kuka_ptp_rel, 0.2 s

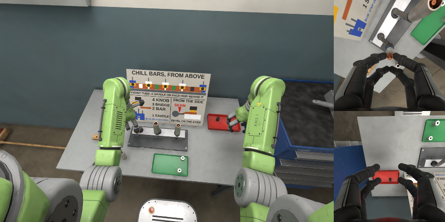R joints 13 -24 90 44 125 142 21, 473 -287 1024, 0 0 -100, -1 100 0, 40, tips 18 -28 147, 18 28 147, -18 28 146, -18 -28 146. L joints 3 -21 70 64 120 148 151, 468 218 985, 0 0 -100, -83 -56 0, 11, tips 18 14 147, 18 -13 146, -18 -6 147, -18 7 147. Torso joints 806. Base. Head 5 55. Camera 105 6 1642, 57 5 -82, 9 -100 0

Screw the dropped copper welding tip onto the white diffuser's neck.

L: PTP_REL {A1 0.11, A2 0.05, A3 0.68, A4 -1.12, A5 0.63, A6 -0.77, A7 -4.90}
L: GRIP(0.0)
L: SET_thumb({thumb_x 0.0, thumb_y -6.0, thumb_z -2.1})
L: SET_index({index_x 0.0, index_y 8.4, index_z -3.7})
L: SET_middle({middle_x 0.0, middle_y 7.7, middle_z -4.2})
L: SET_ring({ring_x 0.0, ring_y -8.3, ring_z -4.6})
